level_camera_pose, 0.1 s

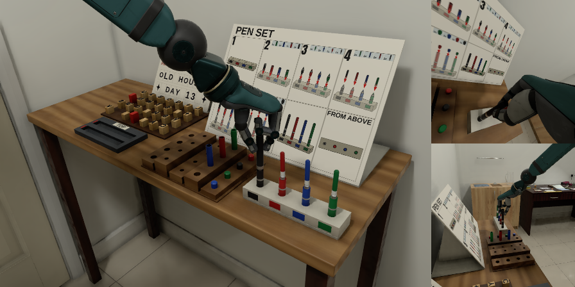R 61 335 587, 5 100 3, 99 -5 11, 2, tips 16 35 124, 16 58 126, 7 45 63. Camera 1257, -3 48 87, 100 7 0
R515584397505600503599495511002t500500500i500500500m500500500

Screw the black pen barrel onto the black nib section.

R515584400505600495597496524000t501507498i501493498m500500501
